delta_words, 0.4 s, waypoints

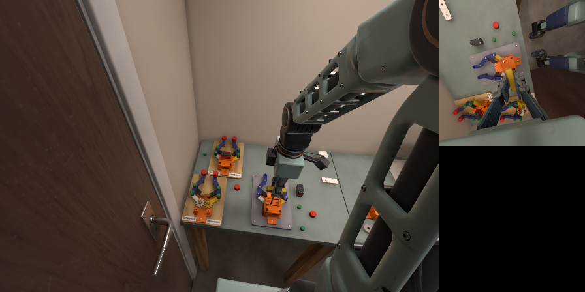R 175 564 351, 1 100 0, -14 0 -99, 14. Base. Camera 1536, 0 73 69, 100 0 0

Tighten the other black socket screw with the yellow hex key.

R left 7 down 12 near 6 tipaway 0 close 14 B500500500
